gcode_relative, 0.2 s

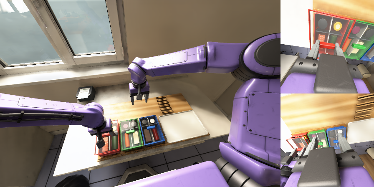R 461 -81 213, 0 0 -100, 0 -100 0, 68. L 347 124 114, 0 0 -100, -1 -100 0, 49. Base. Camera 128 -17 636, 67 -14 -73, -21 -98 0

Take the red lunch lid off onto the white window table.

T1 G91 G1 X-21.6 Y-9.9 Z-12.8
T2 G91 G1 X-0.8 Y34.4 Z9.3 A-0.1 B-0.2 C-11.3 S39.2
